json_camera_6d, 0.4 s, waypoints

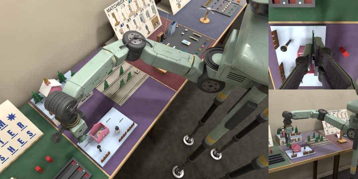R -215 187 730, -1 58 82, -79 -51 35, 2. Base. Camera 827, 0 -58 -82
{"arm": {"position": [-0.215, 0.187, 0.730], "rotation": [-0.619, 0.639, -0.456, -0.785, -0.508, 0.354], "gripper": 0.002}, "base": [0.000, 0.000, 0.000]}

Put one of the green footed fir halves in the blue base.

{"arm": {"position": [-0.215, 0.213, 0.768], "rotation": [-0.615, 0.642, -0.457, -0.788, -0.504, 0.352], "gripper": 0.000}, "base": [0.000, 0.000, 0.000]}
